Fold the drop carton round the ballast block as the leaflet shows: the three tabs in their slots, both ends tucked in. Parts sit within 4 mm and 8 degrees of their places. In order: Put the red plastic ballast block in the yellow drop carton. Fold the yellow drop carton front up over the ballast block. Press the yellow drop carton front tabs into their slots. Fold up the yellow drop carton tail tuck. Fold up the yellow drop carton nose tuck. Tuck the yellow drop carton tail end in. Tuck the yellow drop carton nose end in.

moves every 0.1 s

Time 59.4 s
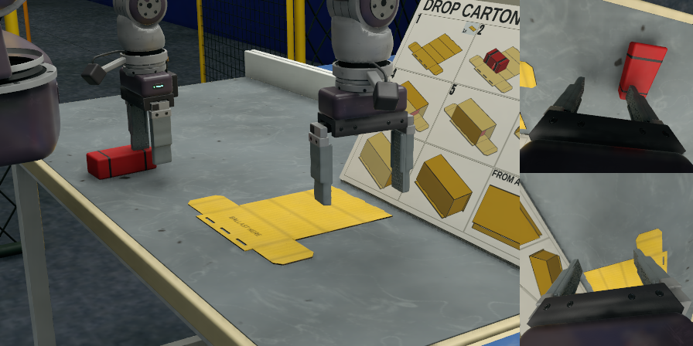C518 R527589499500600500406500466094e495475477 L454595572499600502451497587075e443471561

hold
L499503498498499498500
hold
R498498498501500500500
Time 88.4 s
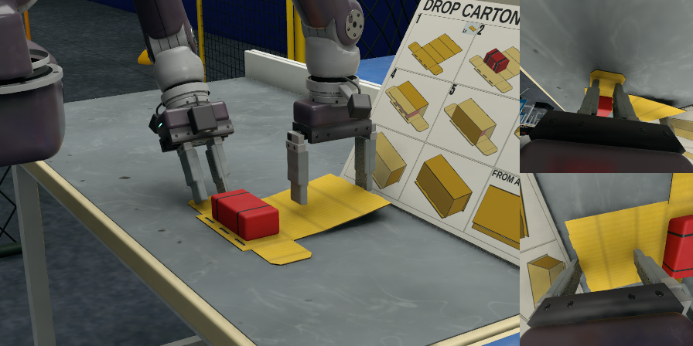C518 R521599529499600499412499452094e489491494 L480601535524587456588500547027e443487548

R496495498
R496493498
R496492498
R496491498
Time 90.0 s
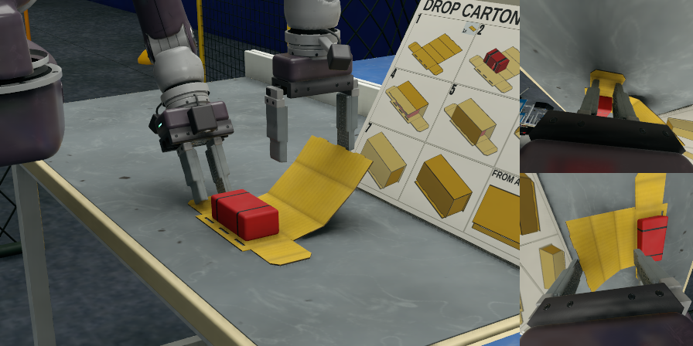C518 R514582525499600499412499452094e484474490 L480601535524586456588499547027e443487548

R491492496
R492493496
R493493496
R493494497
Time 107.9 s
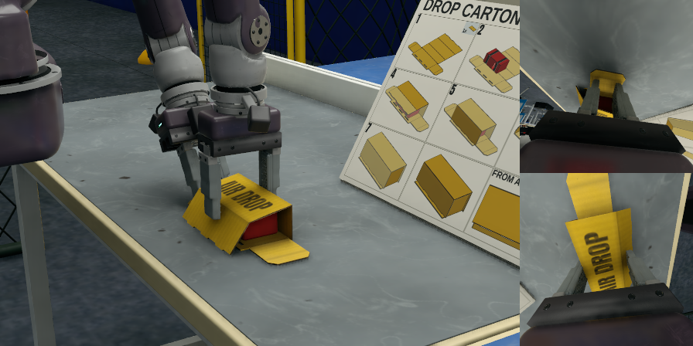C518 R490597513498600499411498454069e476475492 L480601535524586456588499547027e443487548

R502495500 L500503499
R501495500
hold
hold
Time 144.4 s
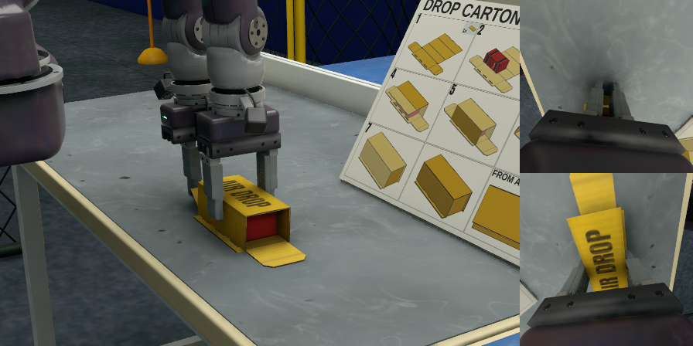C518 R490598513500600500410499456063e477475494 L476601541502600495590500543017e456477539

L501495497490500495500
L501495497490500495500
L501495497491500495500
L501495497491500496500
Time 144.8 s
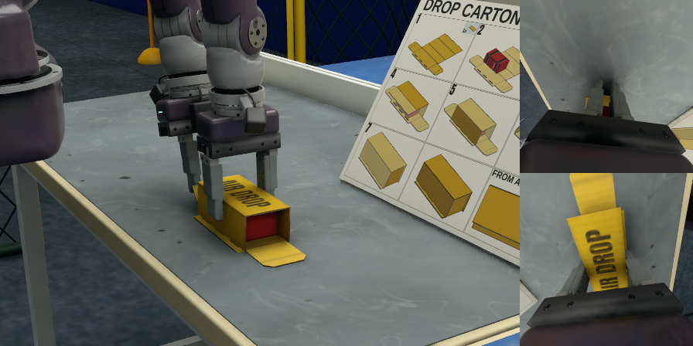C518 R490598513500600500410500456063e477475494 L477599540511597479590499543016e448478543

L500495496492500497500
L500496496493500497500
L501495496493500497500
L502495496494500497500
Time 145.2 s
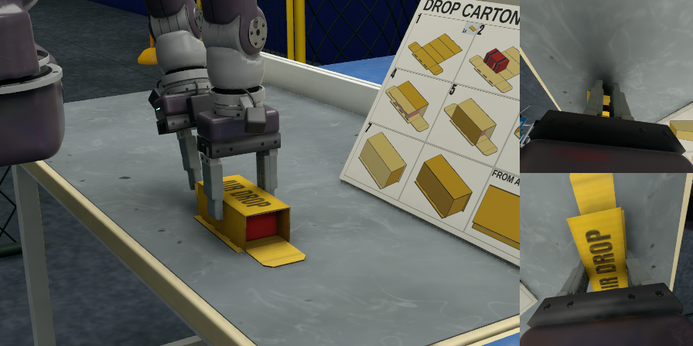C518 R490598513500600500410500456063e477475494 L477597538515593468590500543016e444479546

L502496496495500497500
L502496496496500498500
L501496495497500498500
L501496495497500499500
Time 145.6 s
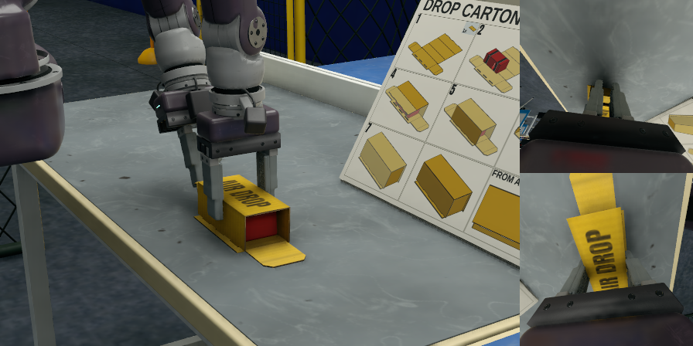C518 R490598513500600500410500457063e477475494 L478596537519591462590499543016e443480547

hold
hold
hold
hold
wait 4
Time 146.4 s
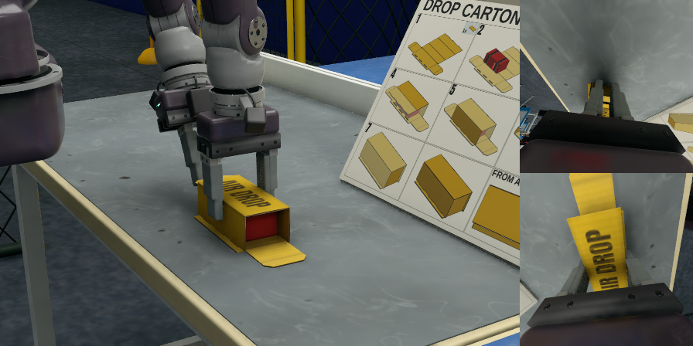C518 R490598513500600500410499457062e477475494 L479596537519590461590500543016e443480547

hold
L499498498499500499500
L499497498497500498500
L499497498497500498500
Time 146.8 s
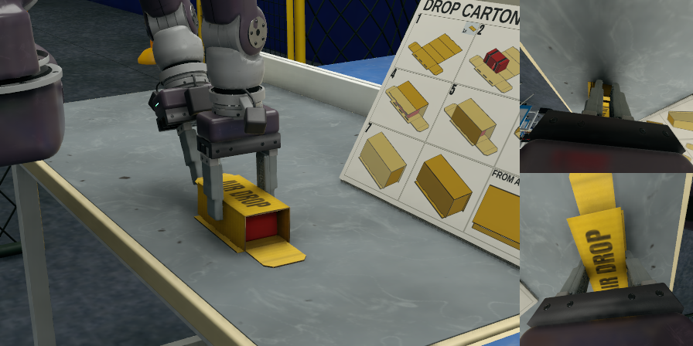C518 R490598513500600500410500456062e477475494 L478595537521589459590499543016e442480547

L499497498497500499500
L500497498497501499500
L501497498497500499500
L500497497498500499500
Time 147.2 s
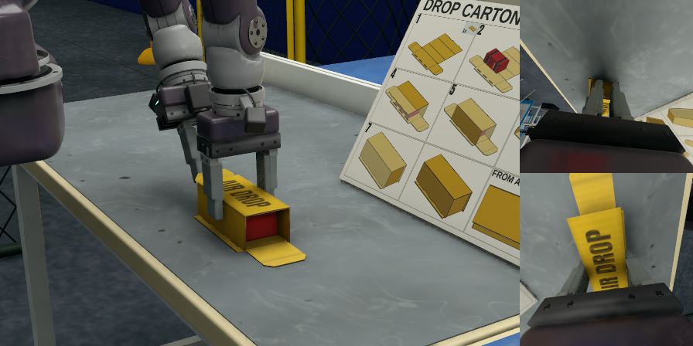C518 R490598514500600500410499456062e477475494 L479594536522586455590500543017e442480549

L500497496499500499500
L500497495
L501497496
L501497496
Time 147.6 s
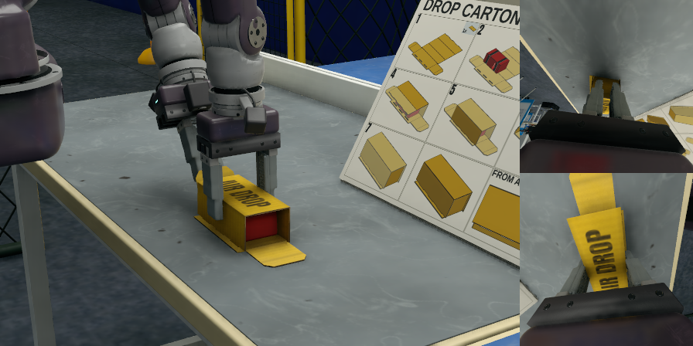C518 R490598514500600500410500456062e477475494 L479593535522586454590499543016e441480548

L501497496
L501497496
L501497495
L501498496
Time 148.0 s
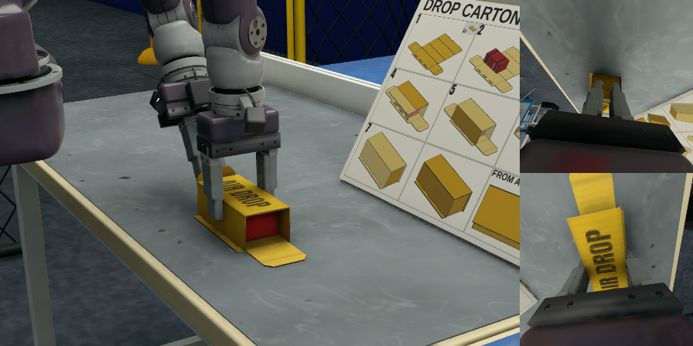C518 R490598514500600500410500456062e477475494 L480592533522586454590499543016e441479547

L500499497
hold
hold
hold
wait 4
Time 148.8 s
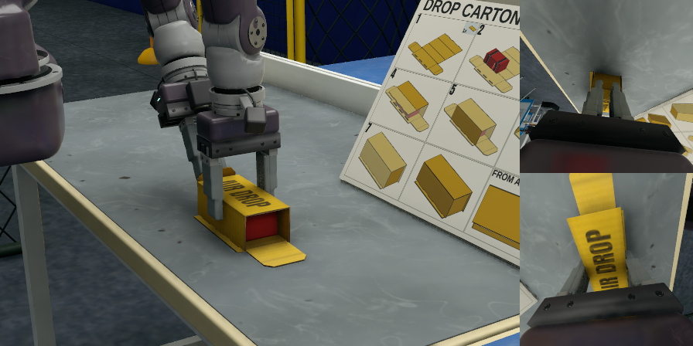C518 R490598514500600500410500456062e477475494 L480592533522586454590499543016e442479546

L500499499499500500520
L499499499498500500534
L499500500497500499500
L499500500497500499508
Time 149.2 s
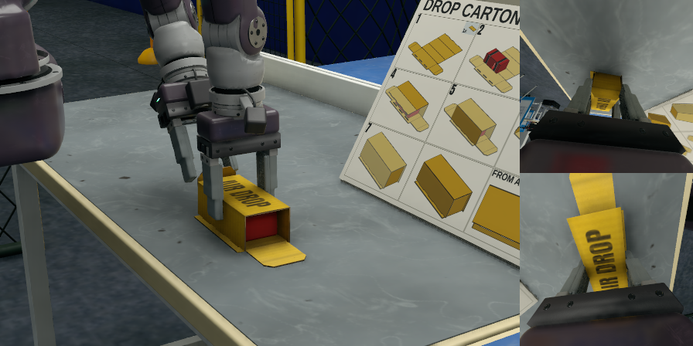C518 R490598514500600500410500456063e477475494 L480592533523585452590500543050e442480547

L499500500497500498500
L499500500496500498507
L499501500496500498500
L500501500495500498500
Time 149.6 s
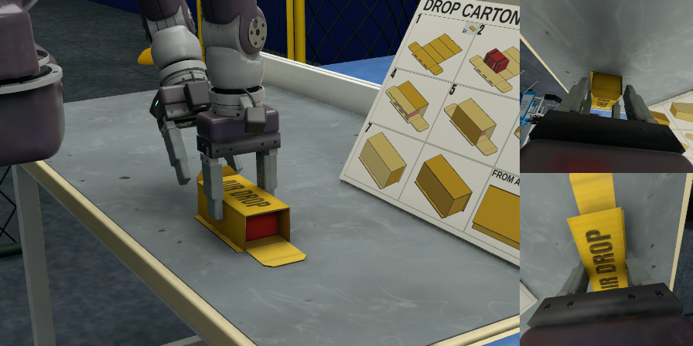C518 R490598514500600500410500456062e477475494 L480592533525581447590500543066e441482550

L499501500495500498500
L499501500495500497500
L499500499
L499499499499500499505
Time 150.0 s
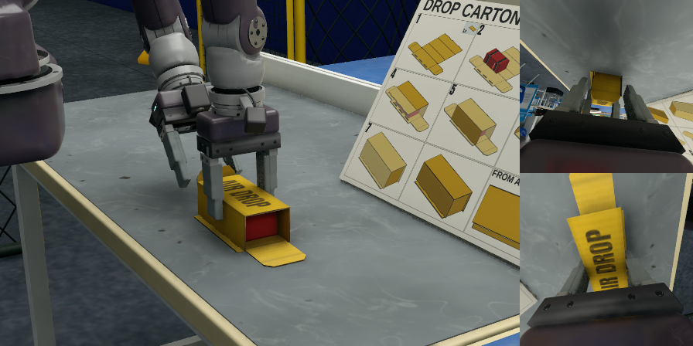C518 R490598514500600500410500456062e477475494 L480593534528577442590500543066e441485552

hold
L500499499500500500497
hold
hold
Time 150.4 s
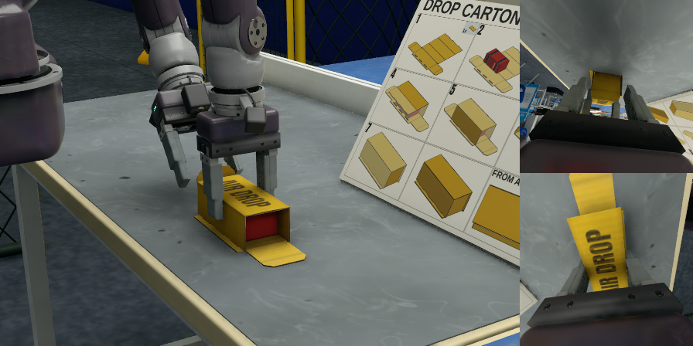C518 R490598514500600500410500456062e477475494 L480593533528576442590500543068e441485552

hold
R499500499500500500515 L498497501501499502491
R500500499500500500513 L497495503501498504483
L498495503501497504500
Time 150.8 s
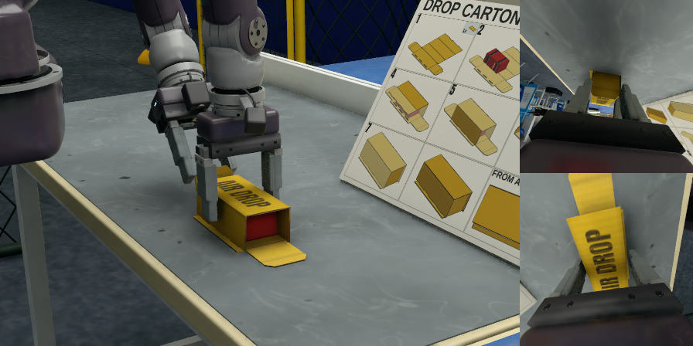C518 R490598514499600499410499456077e477475494 L480592534527577442590501544051e440484552

R499499499501500499504 L499495503501495504492
L499494502502495505500
L498495501502495505495
R501499497 L498495501501494505500
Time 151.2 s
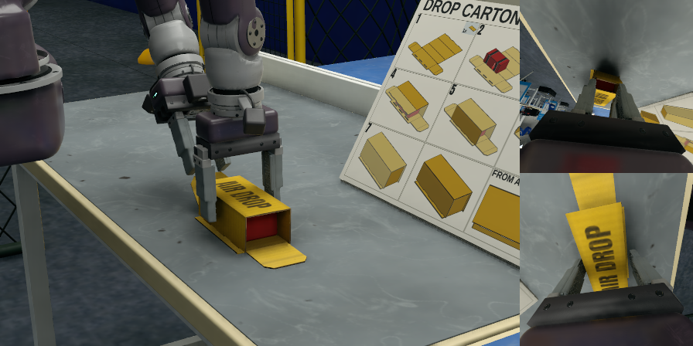C518 R490598514500600500410500456080e476475494 L479590536525580446586507551038e440480552

R502499495 L499495502501493506496
R503499492 L499495501502493506500
R504499489 L499495500502493506500
R505499486 L499495499502492506500
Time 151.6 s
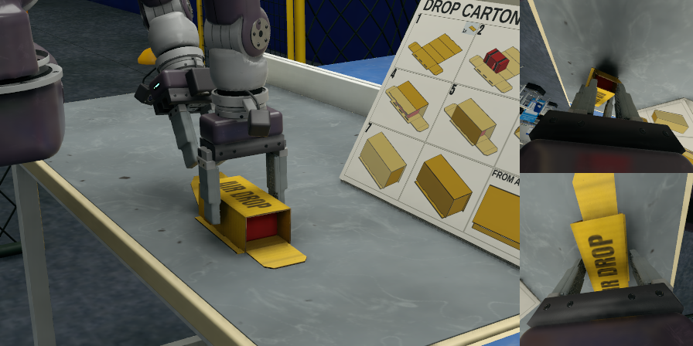C518 R492598511500600500410500456080e478474492 L479588537523584450578514560034e440477550

R507500484 L499496499502491507497
R507500483 L500496499503489508507
R507499482 L501496499503488509500
R507499483 L500496498503487509500
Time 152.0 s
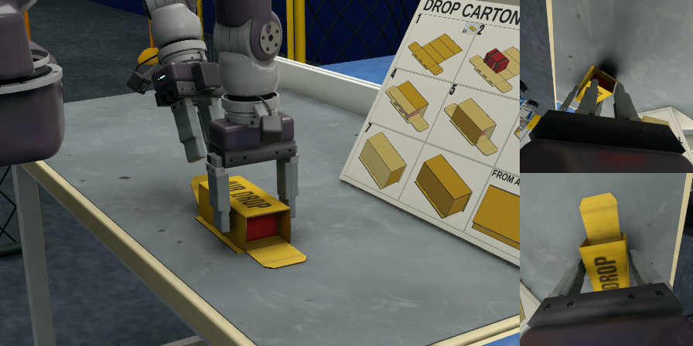C518 R495598504500600500410500456080e482474488 L479587536521588457565520573031e441473547

R506499484500501500503 L500496498503485509497
R505499484 L500496497503485509507
R505500484500500500489 L500497497504485509500
R505501484 L501497497504484509500
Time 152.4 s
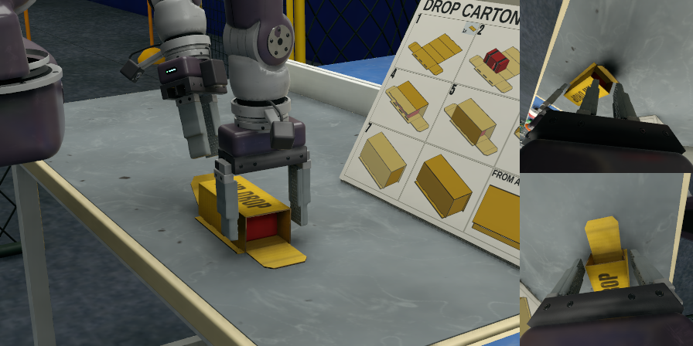C518 R498598497500600501410500457073e485473484 L479585536517593466543524587028e443469544

R506500484499500499494 L501497496504484509500
R506500484 L500498496504484508500
R506500485500500500493 L500498497504485507503
R505500487500500500500 L501498497504486507500
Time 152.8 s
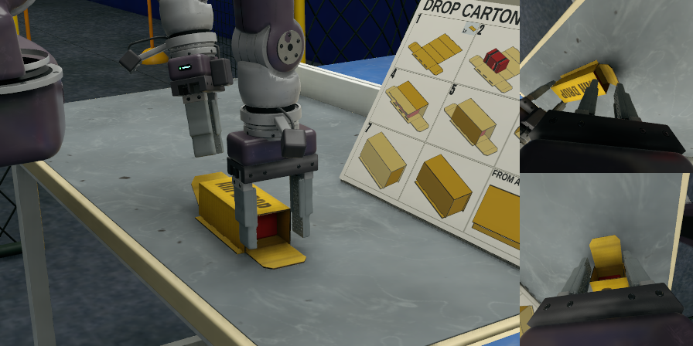C518 R501599490500600500410500457060e489473480 L480585534512596475518522596031e446465540

R504501488499500500494 L501498497504487506495
R503501489 L500499497504488505500
R503500490500500499494 L500500497504488504500
R503500491 L501500497504488504505
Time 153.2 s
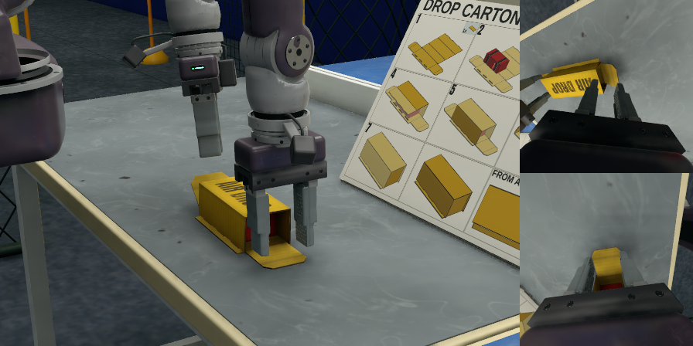C518 R503599485501600500410500457048e491473477 L480584533508598483498517598031e450464536

R503501491500500500492 L501500497504489504500
R503502492 L500500497504489503500
R503502493499500500493 L500501497504489503500
R502501493 L500501497504489503500
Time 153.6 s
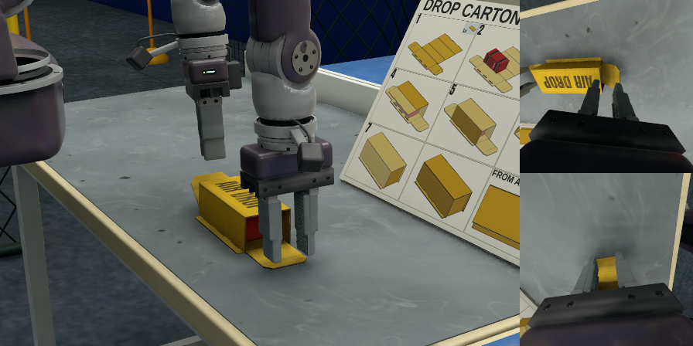C518 R505600482500600499410500457033e493474475 L481585532505599490480511597026e453463533

R502500493500500499492 L500502497504490503500
R502500494 L500502496504490503500
R502501495500500500491 L501502497504490502500
R501502496 L500502497504490502500
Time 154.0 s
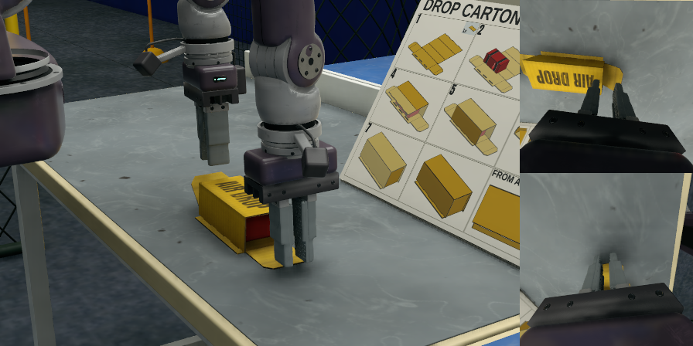C518 R506601480501600499410501457016e494475473 L481586531502600496467504594026e456463529

R501501497 L500502498503491502500
R500500499 L500501499502495501500
hold
hold
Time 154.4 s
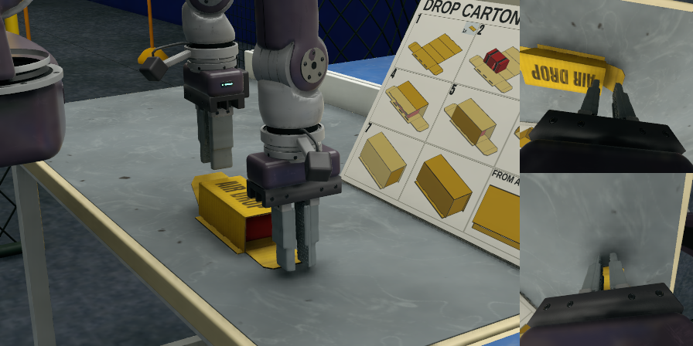C518 R506602479501600499410500457016e495475472 L482587530499600500457500590026e457464528

R499499500
hold
hold
L498499500
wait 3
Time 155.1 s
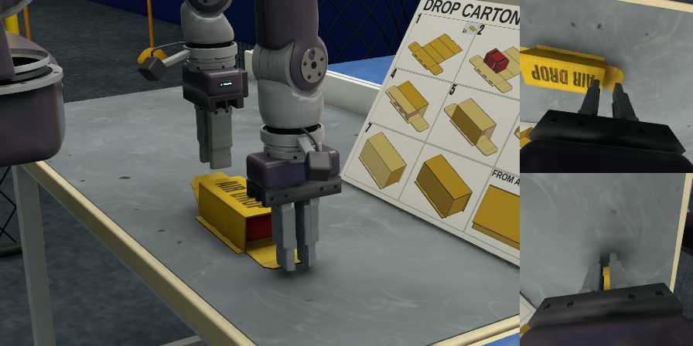C518 R506602479501600499410500457016e495475472 L482587530500600500457500590026e457464528

L497499502495500498500
L496498505490500496500
L496498508489500495500
R498498500 L496499508489500494500e492502521
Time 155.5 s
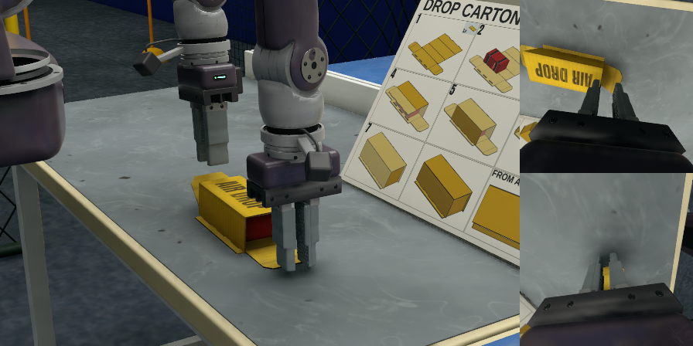C518 R506602479501600499410500457016e495475472 L481586532503599491457510590026e454464534

L496500507489500494500
L497500506489500495500
L498499505490500495500
L498499505490500495500
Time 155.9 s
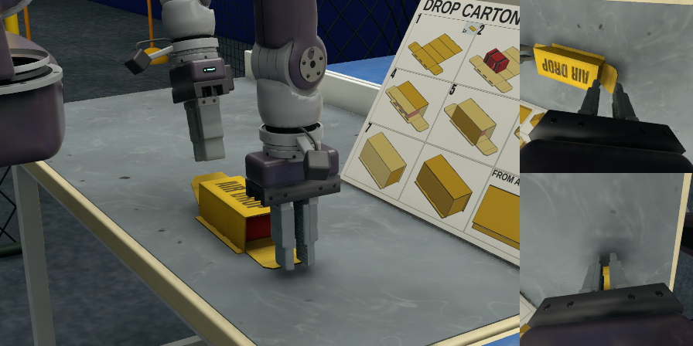C518 R506601479501600499410500457016e495475472 L480587535513595473459530586026e450466542

L497499504489500495500
L497500504489500495500
L497501504489500494500
L497502504488500494503
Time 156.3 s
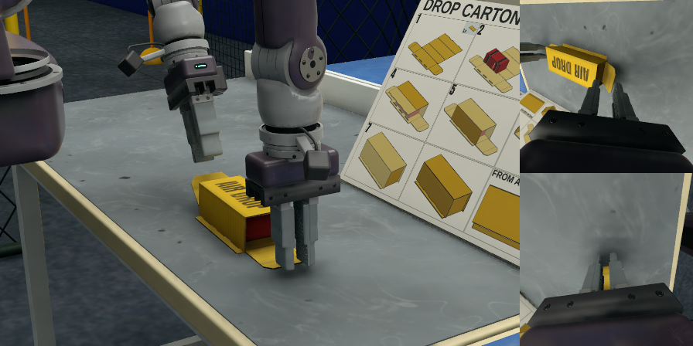C518 R506601479501600499410500457016e495475472 L479587537521588458462547580026e446470551

L498504503487500494500
L498506503488500495500
L498506502490500496500
L498506501493500497497
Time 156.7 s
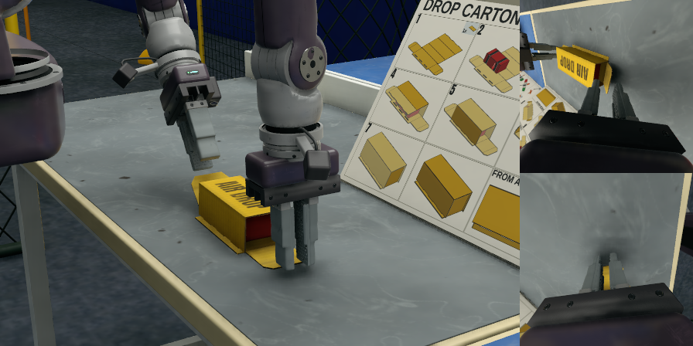C518 R506601479501600499410500457016e495475472 L478589539527577443467563570026e445479559

L498505500
L499505499
L499505499
L499504498500500500496
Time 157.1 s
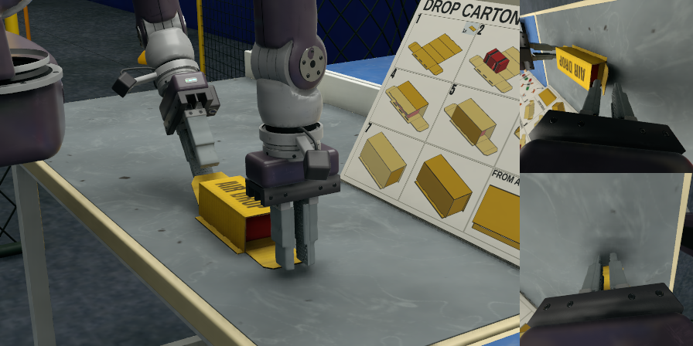C518 R506601479501600499410500457016e495475472 L478592539528576441468566568023e445482561

L500504498
L500504497
L501503496
L501502495500500500496
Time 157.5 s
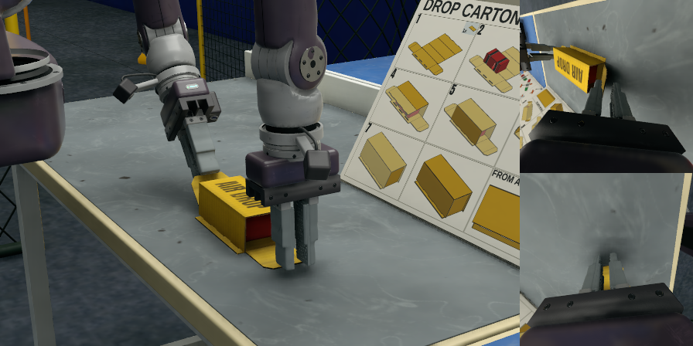C518 R506601479501600499410500457016e495475472 L478594538528575440468566568019e446484561

L501502494
L502501493
L501500495
hold
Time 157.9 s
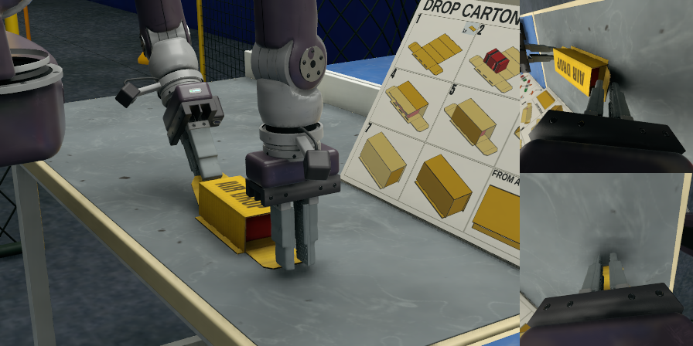C518 R506601479501600499410500457016e495475472 L479595535528575440467566568015e447485559

hold
L500499500500500499496
hold
L499499499500500500497
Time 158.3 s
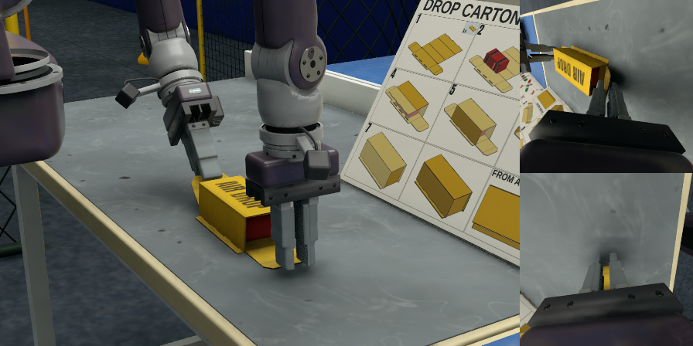C518 R506601479501600499410500457016e495475472 L479595535528575440468566568011e447485559

hold
L499499499500500500497
hold
hold
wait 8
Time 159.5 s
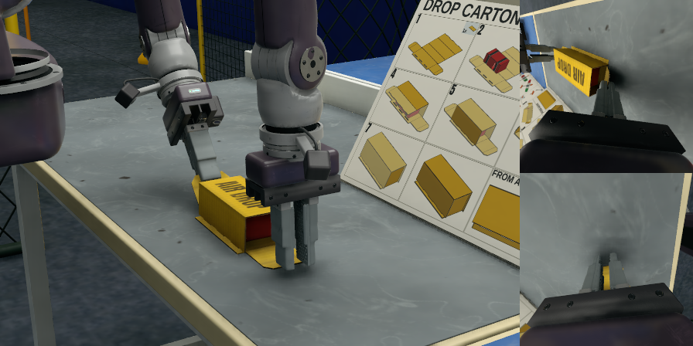C518 R506601479501600499410500457016e495475472 L479595535528575440468566568001e447485559

R500500499 L499500500502500501500
R500500498 L499500501504500502500
R500499497499500500500 L499500500506500502500
L499500500507500503500
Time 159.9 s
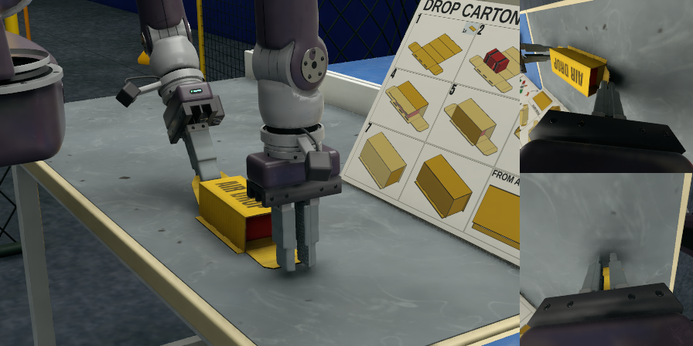C518 R507601478501600499410500457016e494475472 L479595536526579444466561571001e448483557

R498499498500501500500 L499501500509500504500
R499500498 L499501501510500504500
L499502501511500505500
R500500498 L499502501513500505500
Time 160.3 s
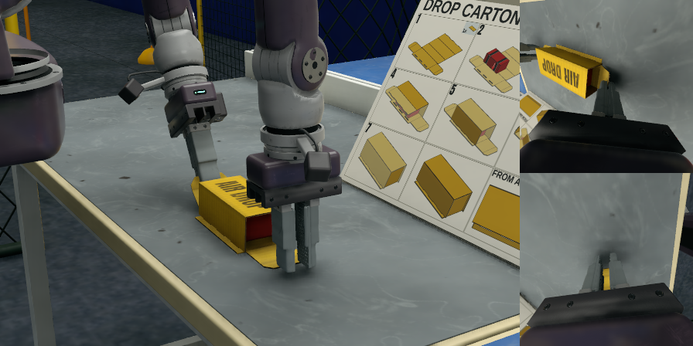C518 R506602478501600499409500458016e495476472 L479596536521586455463550578001e449479552

L499502500513500505500
L498503500512500505500
R499500499 L498503500511500505500
L498503500511501505500
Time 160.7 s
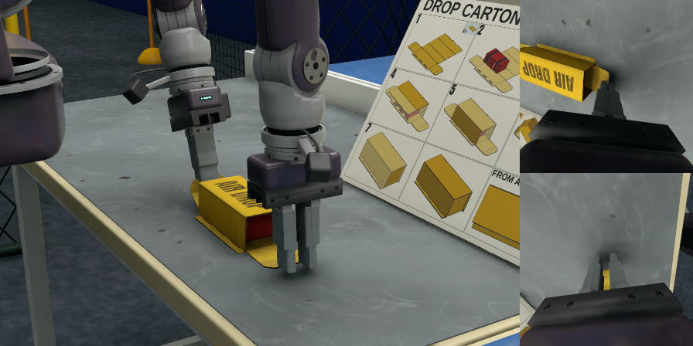C518 R507602477501600499409500458016e495476471 L478597537513596474459529586001e452475545

R499500498 L499503499512501505500
L499503499512500505500
R499501499 L499503499511500505500
L499503499511500505500e515501484
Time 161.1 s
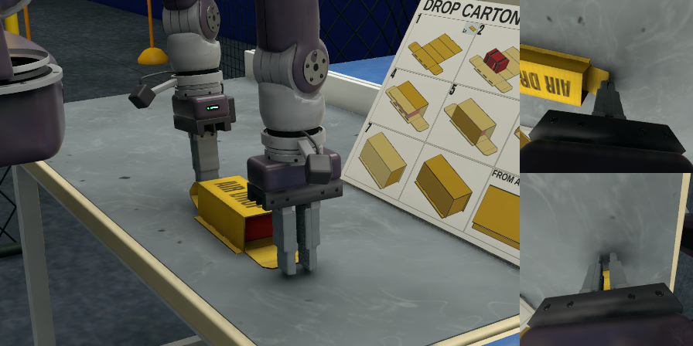C518 R507602477501600499409500458016e495476471 L478598537504599491458510590001e459473538

R500501500 L499504499511500505500
L499503499510500505500
L499504499511500505500
R498500499 L500504500511500504500
